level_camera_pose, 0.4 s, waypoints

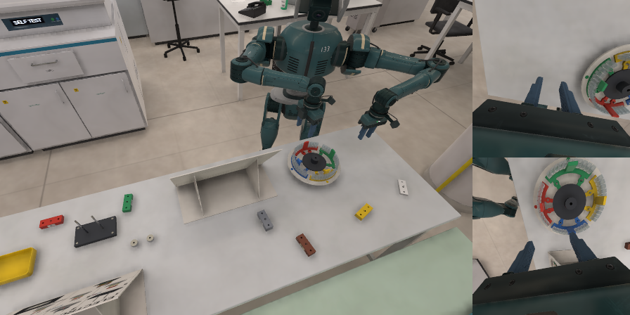R 300 721 789, 1 100 0, 44 -1 -90, 70. L 597 787 816, 0 100 0, -95 0 -33, 34. Base. Camera 937, 0 76 65, 100 -1 0
R575680447501600500544499410070 L649697454500600500405500467034 B500500500

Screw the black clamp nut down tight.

R575681448500600500544500410070
